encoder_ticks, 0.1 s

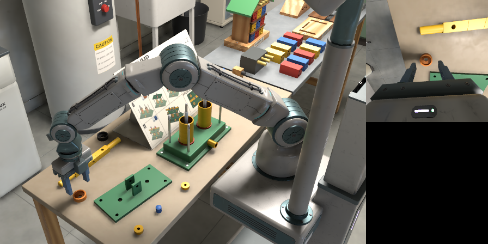R joints -48 51 -4 74 3 55 42, 497 452 58, 1 0 -100, 4 -100 0, 58. Torso joints 505. Base. Camera -292 920 965, 49 -62 -61, -78 -63 0
1500,2623,2007,2889,2084,2679,2524,58,505,0,0,2048

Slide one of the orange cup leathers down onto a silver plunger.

1499,2630,2007,2888,2084,2672,2526,53,505,0,0,2048
